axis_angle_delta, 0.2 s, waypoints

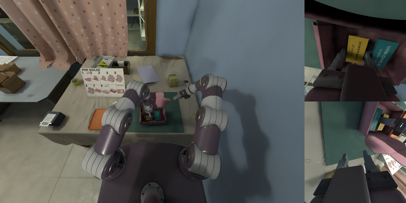R 561 -219 909, 11 54 -84, -43 78 44, 48. L 444 31 784, 0 1 -100, 6 -100 -1, 59. Base. Head 0 54. Camera 17 -1 1624, 58 0 -81, 0 -100 0

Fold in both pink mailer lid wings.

right position: 0.0 0.0 0.0; rotation: -1.00 0.01 -0.03 0.1
left position: 0.0 0.1 1.6
base: 0.0 0.0 0.0
head: -0.1 -0.1
